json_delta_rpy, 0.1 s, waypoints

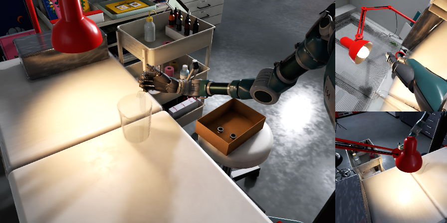R 585 -353 749, 49 85 22, 86 -51 8, 0, tips 65 95 79, 23 80 105, 5 84 111, -14 78 106, -32 68 91. Camera 366 511 1387, 12 -75 -65, -99 -17 1

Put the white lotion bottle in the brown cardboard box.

{"arm": {"position": {"x": -3.3, "y": -8.7, "z": 3.5}, "rotation": {"roll": -0.4, "pitch": 0.1, "yaw": 0.0}, "thumb": {"thumb_x": -0.9, "thumb_y": 0.6, "thumb_z": -0.6}, "index": {"index_x": 0.1, "index_y": -0.3, "index_z": 0.1}, "middle": {"middle_x": 0.0, "middle_y": 0.4, "middle_z": 0.1}, "ring": {"ring_x": 0.0, "ring_y": 0.1, "ring_z": 0.1}, "little": {"little_x": 0.0, "little_y": 0.1, "little_z": 0.0}}}
